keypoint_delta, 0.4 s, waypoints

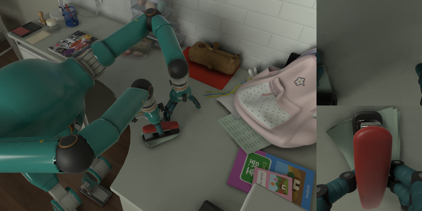R 2 787 614, 25 97 8, -31 0 95, 14, tips 0 -14 143, 12 16 145, -12 18 146. L 96 806 719, 12 99 0, 92 -11 38, 126, tips 0 75 145, 12 -74 147, -12 -74 147. Camera 829, 0 73 69, 100 1 0

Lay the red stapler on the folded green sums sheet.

R500496501495500511504500485t500520490i500482493m500485495 L500502500497499499505499503t500500500i500500500m500499500
